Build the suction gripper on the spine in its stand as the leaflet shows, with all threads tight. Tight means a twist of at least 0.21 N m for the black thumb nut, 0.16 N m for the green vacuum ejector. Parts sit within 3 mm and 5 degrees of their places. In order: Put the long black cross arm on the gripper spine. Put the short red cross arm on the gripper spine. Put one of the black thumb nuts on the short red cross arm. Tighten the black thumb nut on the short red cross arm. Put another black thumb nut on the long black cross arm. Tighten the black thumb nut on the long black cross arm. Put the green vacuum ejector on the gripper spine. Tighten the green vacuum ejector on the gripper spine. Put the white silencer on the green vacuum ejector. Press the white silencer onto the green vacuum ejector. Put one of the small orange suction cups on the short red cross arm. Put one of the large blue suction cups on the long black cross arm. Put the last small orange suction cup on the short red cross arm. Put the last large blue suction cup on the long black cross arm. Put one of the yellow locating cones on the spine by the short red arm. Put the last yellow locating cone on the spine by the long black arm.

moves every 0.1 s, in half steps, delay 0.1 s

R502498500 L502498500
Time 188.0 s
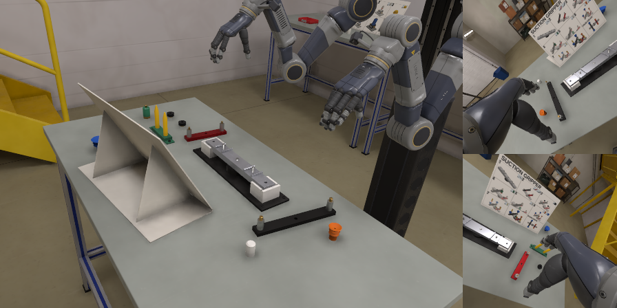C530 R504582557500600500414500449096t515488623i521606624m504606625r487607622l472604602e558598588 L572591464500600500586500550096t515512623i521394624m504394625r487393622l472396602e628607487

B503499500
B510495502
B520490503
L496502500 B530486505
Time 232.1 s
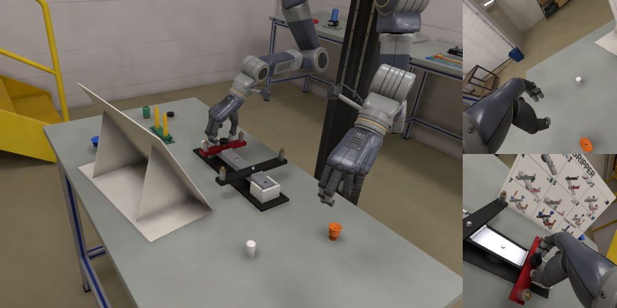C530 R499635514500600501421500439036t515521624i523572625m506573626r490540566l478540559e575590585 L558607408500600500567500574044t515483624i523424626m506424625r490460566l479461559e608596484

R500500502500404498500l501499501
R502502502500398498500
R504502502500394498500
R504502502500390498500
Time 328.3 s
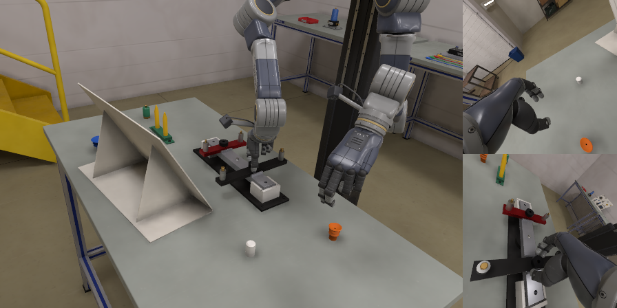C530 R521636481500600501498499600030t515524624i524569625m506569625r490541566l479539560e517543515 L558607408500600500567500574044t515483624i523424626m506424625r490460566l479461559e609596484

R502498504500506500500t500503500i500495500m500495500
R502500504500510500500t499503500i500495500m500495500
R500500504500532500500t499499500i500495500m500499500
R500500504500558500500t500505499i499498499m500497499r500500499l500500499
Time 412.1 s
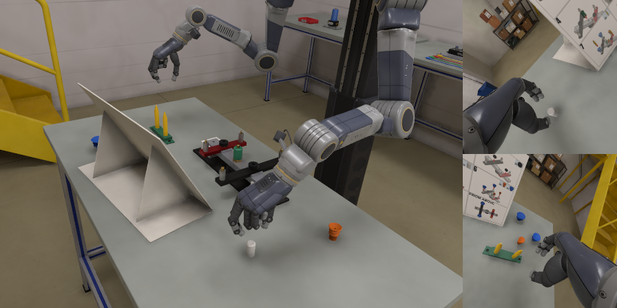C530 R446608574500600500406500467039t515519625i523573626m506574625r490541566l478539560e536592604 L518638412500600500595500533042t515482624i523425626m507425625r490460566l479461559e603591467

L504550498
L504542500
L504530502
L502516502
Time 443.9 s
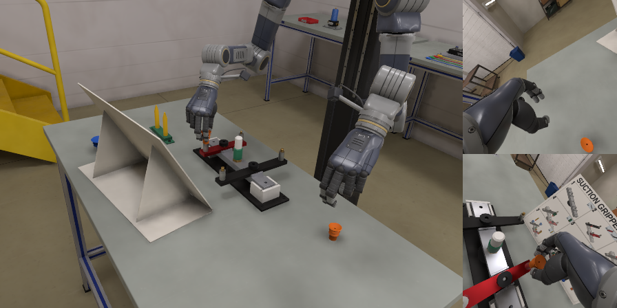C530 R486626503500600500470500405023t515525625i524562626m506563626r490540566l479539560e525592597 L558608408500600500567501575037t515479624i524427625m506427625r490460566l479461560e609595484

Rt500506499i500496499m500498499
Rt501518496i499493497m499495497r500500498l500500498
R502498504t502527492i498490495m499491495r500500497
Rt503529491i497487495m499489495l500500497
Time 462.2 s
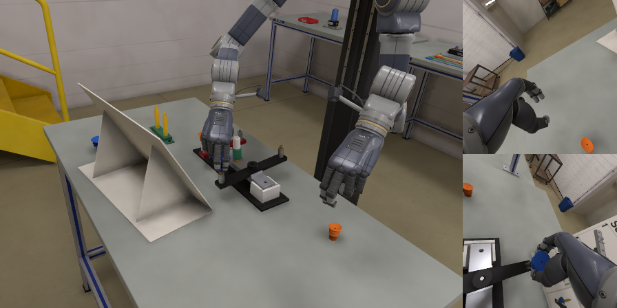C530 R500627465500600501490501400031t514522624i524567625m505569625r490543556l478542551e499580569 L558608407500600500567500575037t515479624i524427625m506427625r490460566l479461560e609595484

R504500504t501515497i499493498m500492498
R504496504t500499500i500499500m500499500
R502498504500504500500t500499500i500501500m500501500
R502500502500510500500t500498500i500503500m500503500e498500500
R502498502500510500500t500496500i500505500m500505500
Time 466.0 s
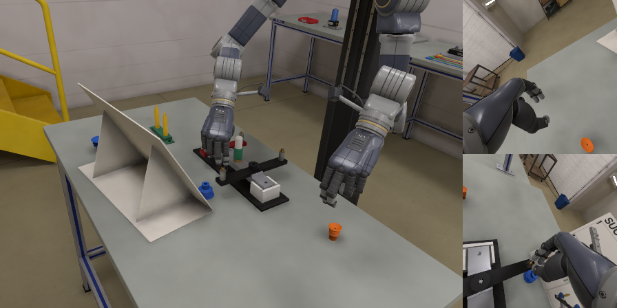C530 R500626466500600500484500401002t515534625i524551625m506551625r490540566l478539560e500581570 L558608407500600500567501575037t515479624i524427625m506427625r490460566l479461560e609596484

Rt500506500i500499500
Rt500506500
Ri500501500
Rt500508497i499496498m500496498r500500499l501500499
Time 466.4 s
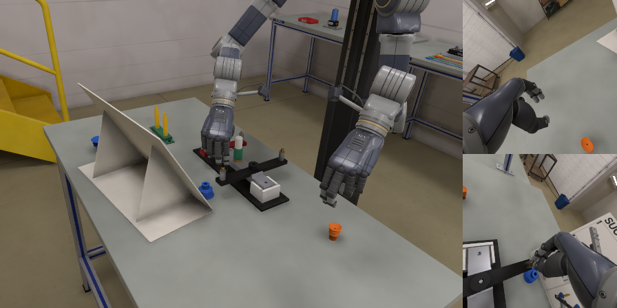C530 R500626466500600500484500401000t515541625i524551625m506551625r490540566l478539560e500581570 L558608407500600500567501575037t515479624i524427625m506427625r490460566l479461560e609596484

Rt502517493i497491497m499492496r500500497l501501498
Rt503526487i496487495m498487493l501500497
Rt503527487i496486494m498487493r500500497l501500497
R502502502t503526487r500500497l501500497
R502506502r500500497
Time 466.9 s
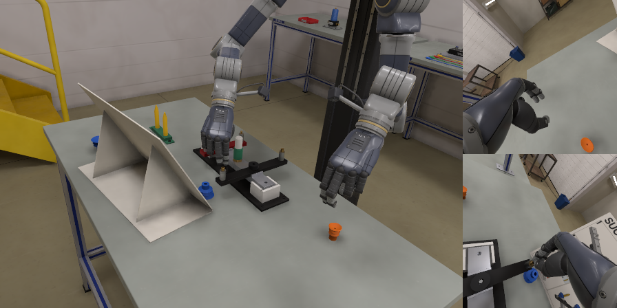C530 R500625466500600500484500401000t516543623i523550625m507548624r490540563l479539557e500581570 L558608407500600500567501575037t515479624i524427625m506427625r490460566l479461560e609596484

R500510504t503525488i497487494m498490494r500500497l500500498
R500510504r500501497l500500498
Rt503525487m499489493l500501498
Rr500501498
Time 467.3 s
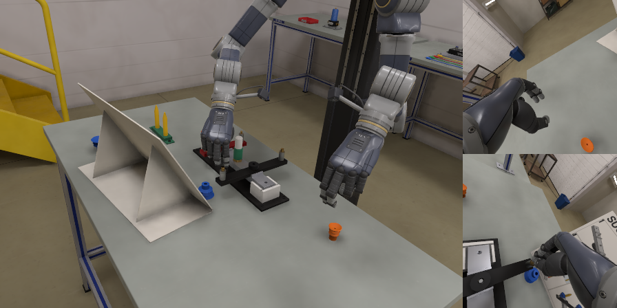C530 R499628466500600500484500401000t515550622i525548625m504545622r490541558l479539553e500581570 L558608407500600500567501575037t515479624i524427625m506427625r490460566l479461560e609596484

Rl500501499
Rt503518490r499501499l500501499
Rr499501499l500501499
Rl500501499
Rr500501499
R500502502
R500504502
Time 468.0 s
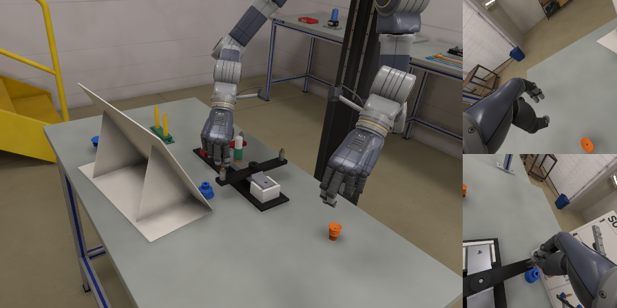C530 R500628466500600500484500401000t516551621i526548625m505545622r490542556l478542551e500581570 L558608407500600500567501575037t515479624i524427625m506427625r490460566l479461560e609596484

hold
R502500502
hold
hold
R502492502t502513493i495493496m500496497
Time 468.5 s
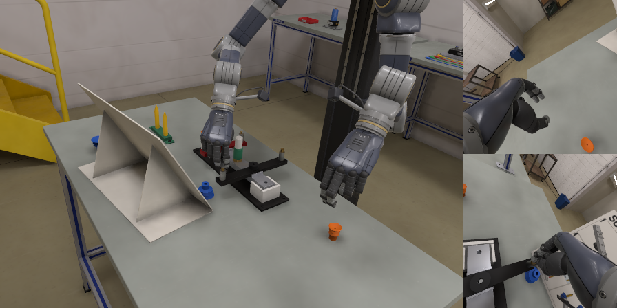C530 R499628466500600500484500401000t516551621i526548625m505545622r490543556l478542551e500581570 L558608407500600500567501575037t515479624i524427625m506427625r490460566l479461560e609596484

R502488502t500491501i499509501m501512502r500499502l501498502
R500488502500504500500t499466505i500529502m501530504r500498505l500499504
R500494502500510500500t500460505i501531501m501540504r500498509l500498505
R502498502500510500500t499465503i499522500m501531502
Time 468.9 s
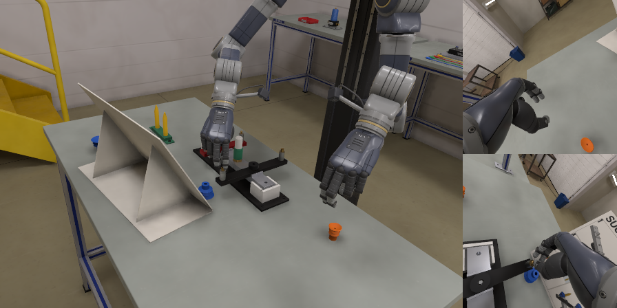C530 R499627466500600500481500402034t515524626i525573627m506573626r490540561l478540555e501582570 L558608407500600500567500575037t515479624i524427625m506427625r490460566l479461560e609596484

R502500502498506500500t500483499i498513499l500500502
Rr500500502l501500502
hold
Rl500500502
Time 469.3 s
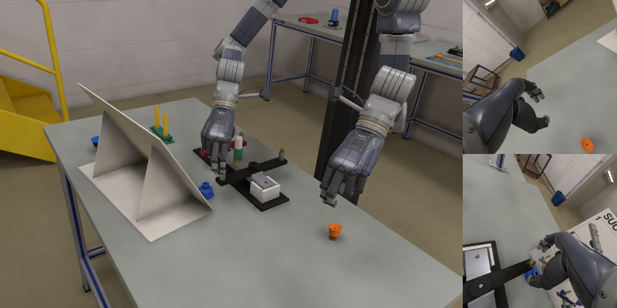C530 R500627466501600500478500402064t515507625i523586626m506587626r490540566l479539558e501582570 L558608407500600500567501575037t515479624i524427625m506427625r490460566l479461560e609596484

Rl500500502
R502498504
R502492504
R502490504
R500492504
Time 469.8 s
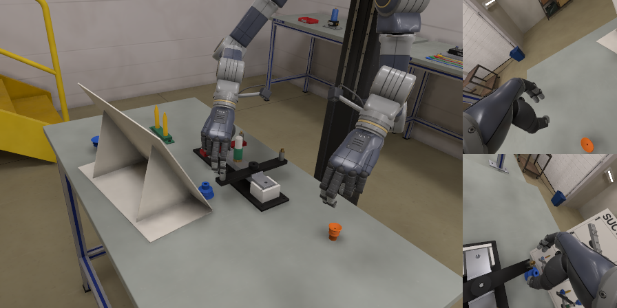C530 R500626466501600500478500402065t515507624i523586626m506587626r490540566l479539560e501582570 L558608407500600500567500575037t515479624i524427625m506427625r490460566l479461560e609596484

R500496502502500500500
hold
R502498502
Rt500504500i500497500m500496500
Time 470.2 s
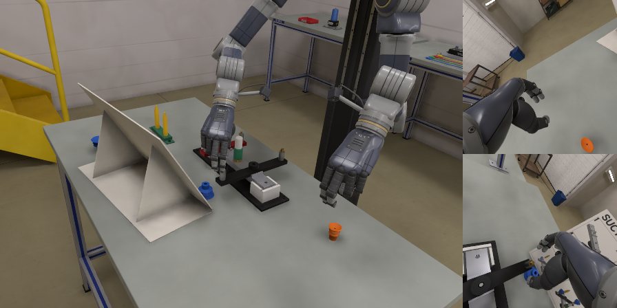C530 R500625466501600501478501402065t515507624i523586626m506587626r490540566l479539560e501582569 L558608407500600500567500575037t515479624i524427625m506427625r490460566l479461560e609596484

Rt500505500m500495500
Ri500497500m500495500
Rt500504500i500496500m500495500
Rt500504500m500494500
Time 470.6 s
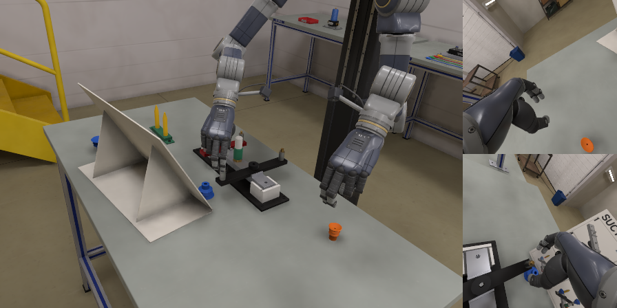C530 R500625466501600501478501402055t515512624i523582626m506581626r490540566l479539560e501582570 L558608407500600500567501575037t515479624i524427625m506427625r490460566l479461560e609596484

Rt500504500i500496500m500494500
Rt499504500i500495500m500494500
Rt499504500i500495500m500494500
Rt500504500i500494500m500494500
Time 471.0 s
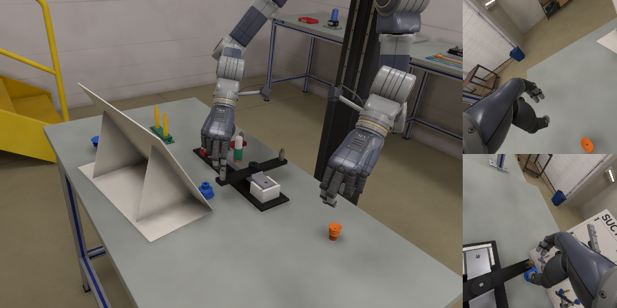C530 R500625466501600501478501402044t515516625i523577626m506574626r490540566l479539560e501582570 L558608407500600500567500575037t515479624i524427625m506427625r490460566l479461560e609596484

Rt500504500i500494500m500494500
Rt500504500i500494500m500494500
Rt500504500i500493500m500494500
Rt500505500i500493500m500494500
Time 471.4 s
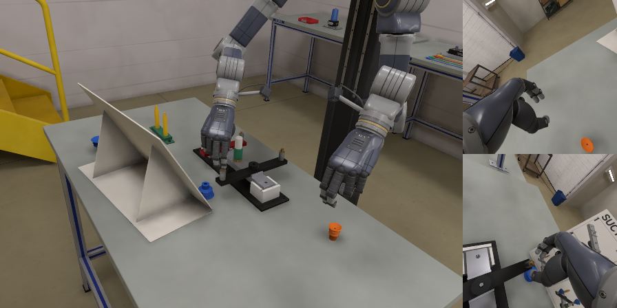C530 R500625466501600501478501402030t515522625i523568626m506565626r490540566l479539560e501582570 L558608407500600500567501575037t515479624i524427625m506427625r490460566l479461560e609596484

Rt500505500i500493500m500494500
Rt500505500i500493500m500494500
Rt500505500i500493500m500494500
Rt500506500i500493500m500494500
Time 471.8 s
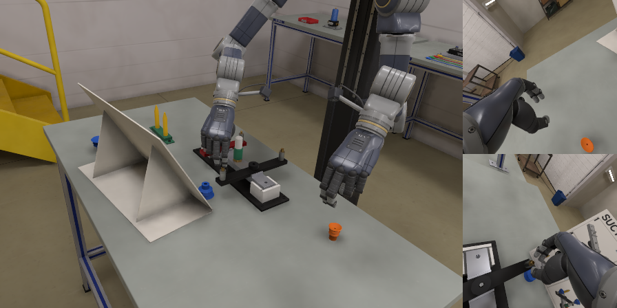C530 R500625466501600501478501402016t515528625i523559626m506558626r490540566l479539560e501582570 L558608407500600500567501575037t515479624i524427625m506427625r490460566l479461560e609596484

Rt500506499i500493499m500494499
Rt500506500i500493499m500495499
Rt500505500
Rt500504500
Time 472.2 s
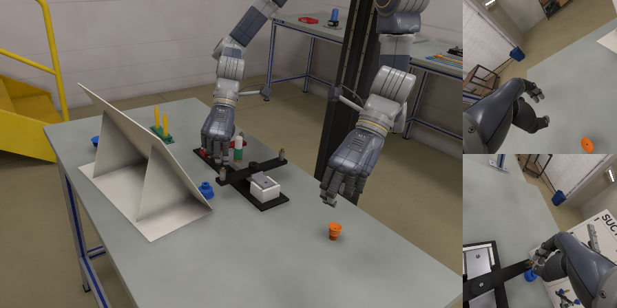C530 R500625466501600501478501402001t515535625i524551625m506551625r490540566l479539560e501582570 L558608407500600500567501575037t515479624i524427625m506427625r490460566l479461560e609596484

Rt500505500
Rt500505500
Rt500505500
Rt500504499i500498500m500498500
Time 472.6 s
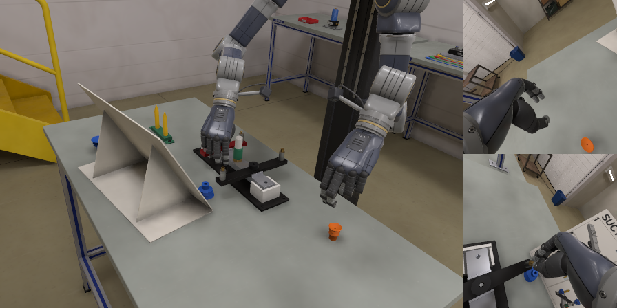C530 R500625466501600501478501402000t515540625i524551625m506551625r490540566l479539560e501582570 L558608407500600500567501575037t515479624i524427625m506427625r490460566l479461560e609596484

Rt501512495i498494498m499494497r500500498l500500498
Rt502522490i497489495m499489494r500500497l501500497
Rt503528486i496486493m499487492r500500497
Rr500500497l501501497
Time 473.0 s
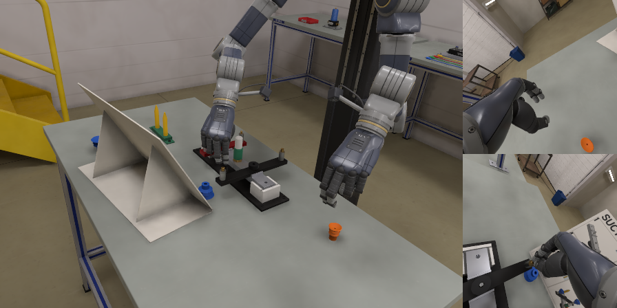C530 R500625466501600501478501402000t515544623i524549625m506548624r490540564l479539557e501582570 L558608407500600500567501575037t515479624i524427625m506427625r490460566l479461560e609596484

R502504502r500500497
R500510502r500500497l500500498
R502514502r500500497l500500498
R502512502l500500498
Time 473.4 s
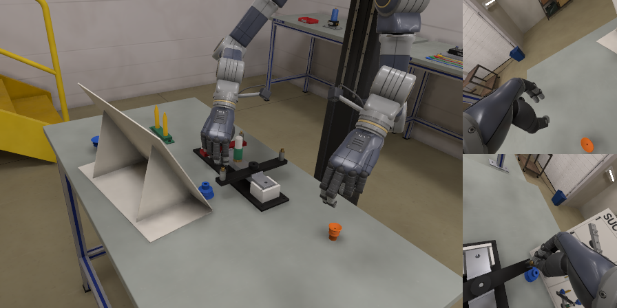C530 R499627466501600501478501402000t515545623i524549625m505548624r490540561l479540555e501582570 L558608407500600500567501575037t515479624i524427625m506427625r490460566l479461560e609596484

Rr500501497l500501498
R500500502l500501498
hold
Rr500501499l500501499
hold
Rr499501499
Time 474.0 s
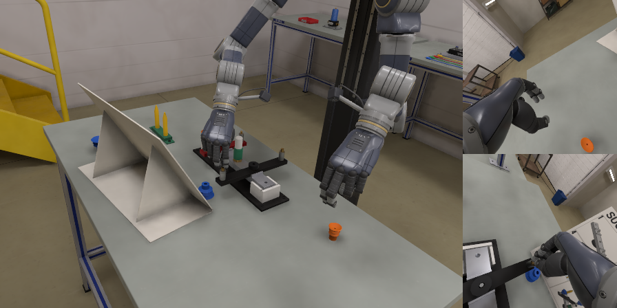C530 R500628466501600501478501402000t515545623i524549625m505548624r490541557l478542551e502582570 L558608407500600500567501575037t515479624i524427625m506427625r490460566l479461560e609596484

Rr499501499
R502502504r500502499
R502504504
R500504502
hold
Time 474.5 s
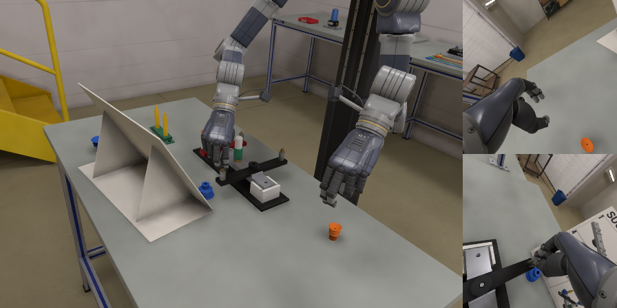C530 R500629466501600500478500402000t515546623i524549625m505548624r490543556l478542551e502582570 L558608408500600500567501575037t515479624i524427625m506427625r490460566l479461560e609596484

hold
R502494502t504523488i496488494m500490494
R502488502t502509495i499500499m501500498r499499502l500499501
R500490502498506500500t500481503i500519502m501522503r500499504l500499502
R500494502498510500500t499464503i500534501m501532502r500497507l501498507
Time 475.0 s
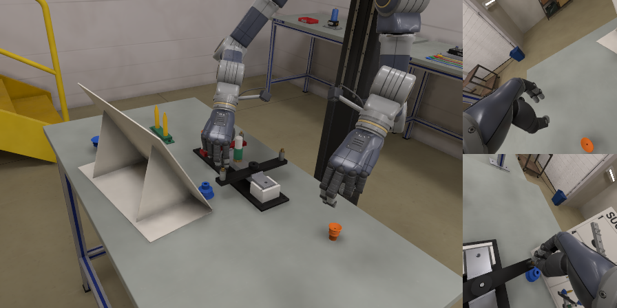C530 R500627466500600500478501402000t516545622i525552625m506550624r490542557l478541552e502583570 L558608407500600500567500575037t515479624i524427625m506427625r490460566l479461560e609596484

R502496504500508502500i502530500m500533501r500498507
R502498502500506502500t500478499i499519498m500519499r500499505
Rl500500502
Ri498503500r500500502
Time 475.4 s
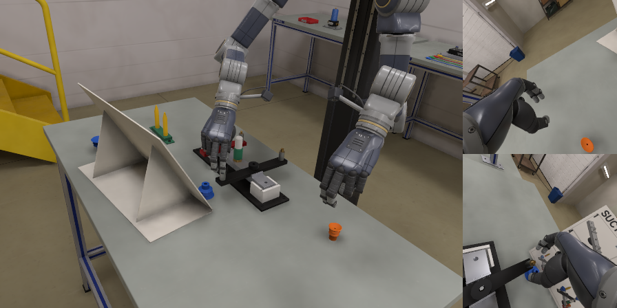C530 R500627466500600500472500404061t515510625i525585625m506586625r490540565l479540558e503583570 L558608407500600500567501575037t515479624i524427625m506427625r490460566l479461560e609596484

Rt500498500m500501500
hold
R500498504t500506500i500496500m500496500
R488500506500494500500t500512500i500489500m500488500
R476504509500488500500t500505500i500493500m500493500
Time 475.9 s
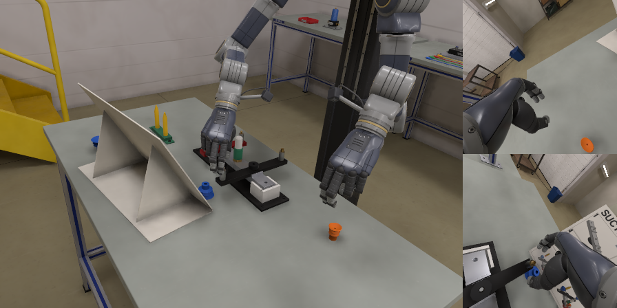C530 R499627466500600500472500404063t515508624i523586626m506586625r490540566l479540559e503583570 L558608407500600500567500575037t515479624i524427625m506427625r490460566l479461560e609596484

R466508511500480500500t500507499m500497499r500500499
R462510511500472498500t500501500i500497500m500497500r500500499e470476509
R464514511500472498500t500499500i500499500m500499500r499500500e470476505
R470518511500474500500t500510499i500493499m500494499r500500499l500500499
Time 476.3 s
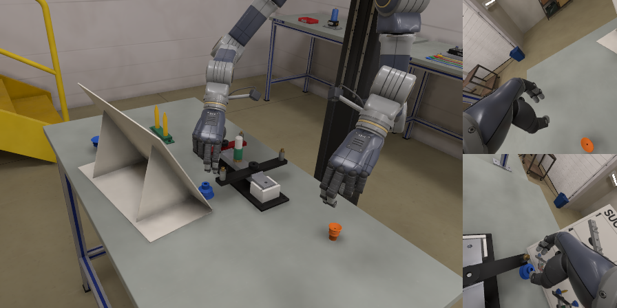C530 R492629468500600500489501401045t515517624i523577626m506577625r490540565l479540559e497579572 L558608407500600500567501575037t515479624i524427625m506427625r490460566l479461560e609595484

R484522508500480500500t500502500i500498500m500499500r500500501l500499501
R494520504498488500500t500508499i500495499m500496499r500500499l501500500
R500512502t500497501i500501500m500501501r500500501l501500501
hold
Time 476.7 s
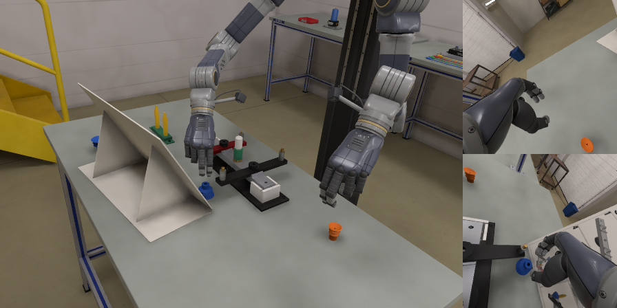C530 R488633468500600500501500400037t515522624i523573625m506574624r490540566l479539559e496578572 L558608407500600500567500575037t515479624i524427625m506427625r490460566l479461560e609596484

Rm500502501
Rt500498500
Ri500501500
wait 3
R502520502500498500500
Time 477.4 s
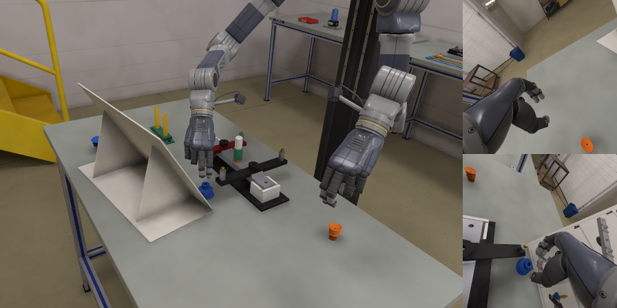C530 R488634468500600500502500400042t515518625i523575625m506575625r490540566l479539560e496578572 L558608407500600500567500575037t515479624i524427625m506427625r490460566l479461560e609596484

R502540504
R504548504
R502544502500500502500
R502534502
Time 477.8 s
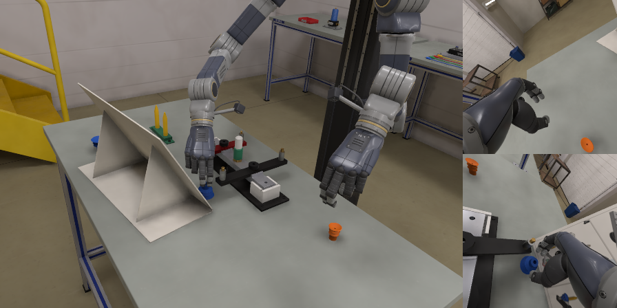C530 R489644469500600500503500400042t515518625i523575625m506575625r490540566l479539560e499580570 L558608407500600500567501575037t515479624i524427625m506427625r490460566l479461560e609596484

R502524502
R502512502
hold
hold
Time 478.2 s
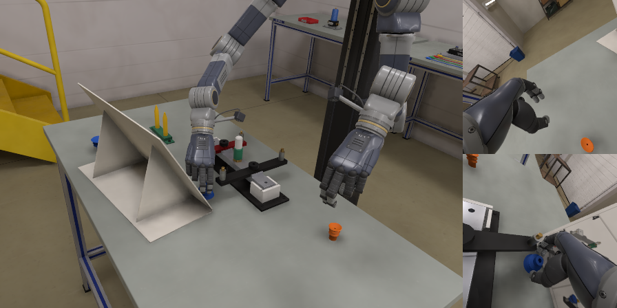C530 R489647469500600500503500400042t515518625i523575625m506575625r490540566l479539560e499580570 L558608407500600500567501575037t515479624i524427625m506427625r490460566l479461560e609596484

Rt500505500i500497500m500496500
Rt500506500i500496500m500495500
Ri500496500m500495500
Rt500505500i500496500m500495500
Rt500504500i500496500m500495500
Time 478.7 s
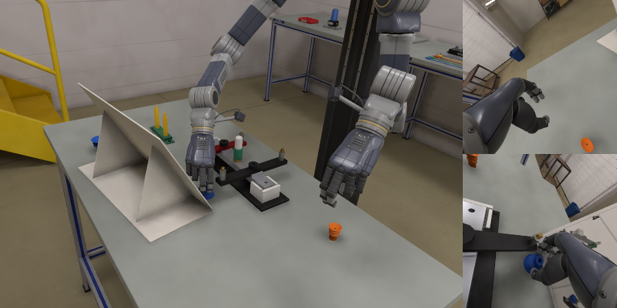C530 R489647469500600500503500400031t515524625i523571625m506570625r490540566l479539560e499580570 L558608407500600500567501575037t515479624i524427625m506427625r490460566l479461560e609596484

Rt500505500i500496500m500495500
Rt500505500i500496500m500495500
R500500504t500505500i500496500m500494500
Rt500505500i500496500m500494500
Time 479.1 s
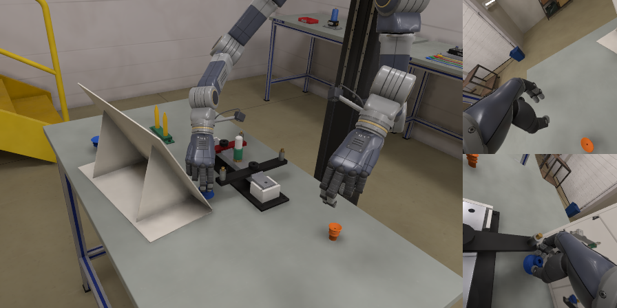C530 R489647468500600500503500400019t515530625i523565625m506564626r490540566l479539560e499580570 L558608407500600500567501575037t515479624i524427625m506427625r490460566l479461560e609596484

Rt500500499i500496500m500493499
Rt500500499i500496500m500492499
Ri500496500m500492498
Ri500496500m500498499
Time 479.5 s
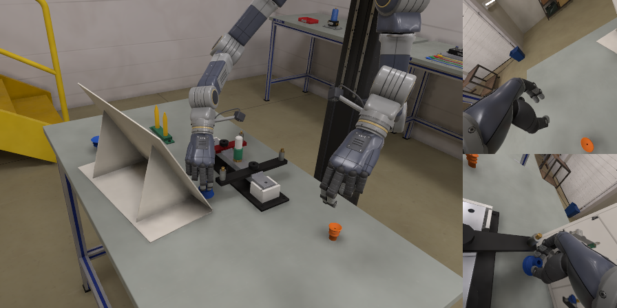C530 R489647468500600500503500400017t515528625i524560625m507560627r490540566l479539560e499580570 L558608407500600500567501575037t515479624i524427625m506427625r490460566l479461560e609596484

R502502504t500502500i500495500
Ri500495500
R502498504t500507498i500499499m499495498r500500499 Lt500505500i500495500m500495500
R498488506t501514496i499496498m499492497r500500497l500500498 Lt500513500i500487500m500487500
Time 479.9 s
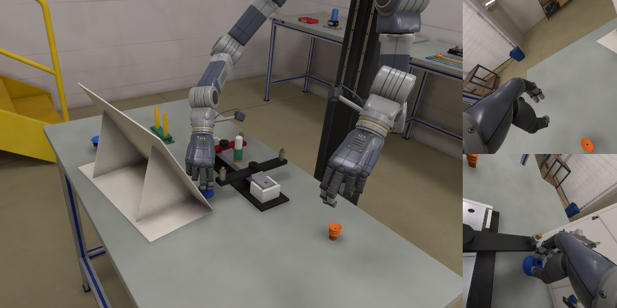C530 R489647469500600500503500400016t515528625i524557626m507560626r490540566l479539560e499581570 L558608407500600500567500575039t515480624i524426625m506426625r490460566l479461560e609596484

R496472508t502520494i498493497m499490496e488492510 Lt500516500i500485500m500484500
R494452510t501514496i498494498m500491496r500500497l501500497
R496436510r500500497 Lm500495500
R498418506i499494498r500500497l501500497
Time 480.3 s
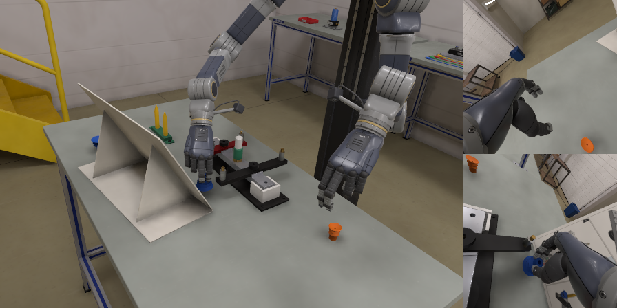C530 R488638470500600500503500400013t515530624i523557625m507560626r490540562l479539557e497579573 L558608407500600500567500575070t515496624i524411625m506411625r490460566l479461560e609596484

R498404504500500498500t501514496m499490496r500500497 L500498504502500500500
R500402502496504490500r500500497l500500498e476480507 L496494512508502504500
R502408502491510480500t501517495i499493497r500501497l500500498e484486512 L489490522514502512500
R504426504483516470500t501519494i498492497m500489495l500500498e500502518 L483486530521504521500
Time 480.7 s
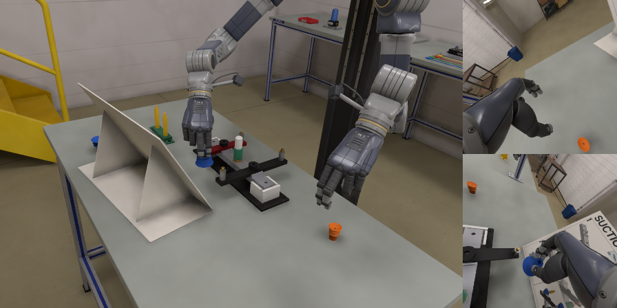C530 R488617470507600497499497400012t515530624i524556625m506560626r490540559l479539554e493576575 L557607410495600505567499574071t515496624i524411625m506411625r490460566l479461560e609595483

R508442504479522461500m500488495r500501498l500501498 L479486535529506527500
R514456500477524455500 L479484535535506529500
R520464499477524455500t501513496i499496498m499491496r499501499 L481484532537506531500
R524470497477522457500l500501499 L481486530537506531500
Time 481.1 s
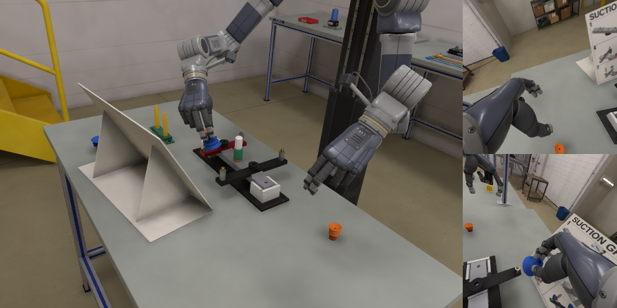C530 R490607470532593480481485403012t515531624i523556625m507559626r490541557l479540552e496579579 L552604417478594526570497571071t515496624i524411625m506411625r490460566l479461560e609595481

R526476497477522457500r500501499 L483490530537504531500
R526482497477524455500t500513496r500502499l500501499 L483492530537506531500
R528486497477524455500 L483492530537506533500
R530488499477524457500 L483492530537506533500
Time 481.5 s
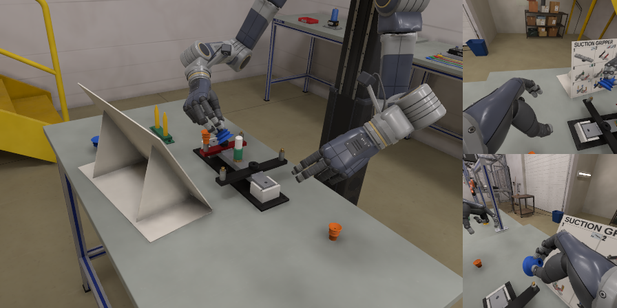C530 R497602468554573458459480411012t515530624i523556624m506559626r490543556l478542551e507587582 L547601424459576551575495566071t515496624i524411625m506411625r490460566l479461560e609595480

R534488497475524457500 L481494530537506531500
R536490495475524457500 L481494530537506531500
R538492495477522457500 L481492532537506531500
R542490495477522457500 L479492535537504531500
